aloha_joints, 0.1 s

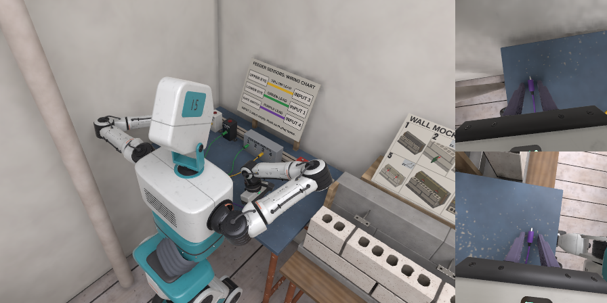R joints 111 21 -120 124 -83 78 6, 317 -148 16, 0 -30 -95, -100 0 0, 34. L joints 114 95 -122 120 69 -92 116, 320 514 16, 0 29 -96, 100 -1 0, 34. Torso joints 306. Base. Camera -391 -615 1130, 55 52 -66, 69 -72 0
[1.989, 1.667, -2.127, 2.102, 1.203, -1.601, 2.021, 0.27, 1.936, 0.360, -2.095, 2.169, -1.446, 1.366, 0.111, 0.27, 0.306, 0.000, 0.000, 0.000]

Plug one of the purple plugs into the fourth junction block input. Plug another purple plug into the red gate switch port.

[1.989, 1.667, -2.127, 2.102, 1.203, -1.601, 2.021, 0.00, 1.936, 0.360, -2.094, 2.169, -1.445, 1.366, 0.111, 0.00, 0.306, 0.000, 0.000, 0.000]
